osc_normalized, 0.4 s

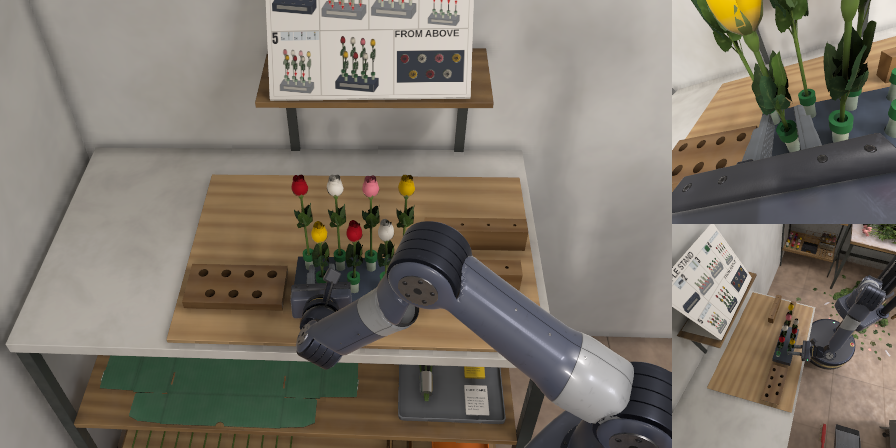R 676 83 919, 74 -61 -27, -63 -78 0, 28. Base. Camera -80 624 2014, 55 -42 -72, -65 -76 -5

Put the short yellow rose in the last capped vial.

[-0.112, 0.094, 0.018, 0.000, 0.000, 0.000, 0.49, 0.000, 0.000, 0.000]
